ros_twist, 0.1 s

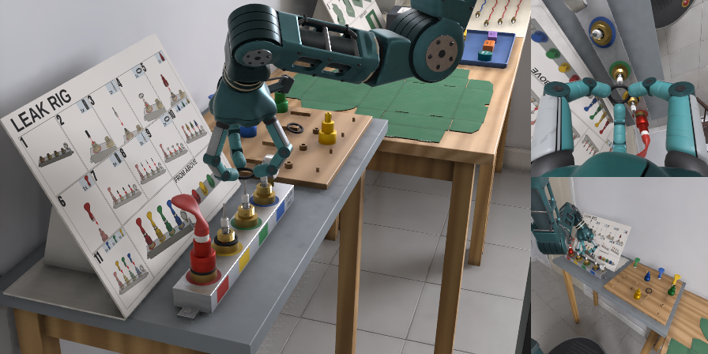R 422 115 100, 0 0 -100, -39 92 0, 29, tips 0 -23 136, 20 11 137, -20 11 137. Base. Camera 262 1167 605, 11 -90 -43, -99 -12 0

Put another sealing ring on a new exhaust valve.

twist: {linear: {x: 0.003, y: -0.003, z: -0.012}, angular: {x: 0.00, y: 0.00, z: 0.00}}
gripper: {position: 0.014}
thumb: {thumb_x: 0.000, thumb_y: 0.000, thumb_z: 0.000}
index: {index_x: 0.000, index_y: 0.000, index_z: 0.000}
middle: {middle_x: 0.000, middle_y: 0.000, middle_z: 0.000}
cmd_vel: {linear: {x: 0.000, y: 0.000}, angular: {z: 0.00}}
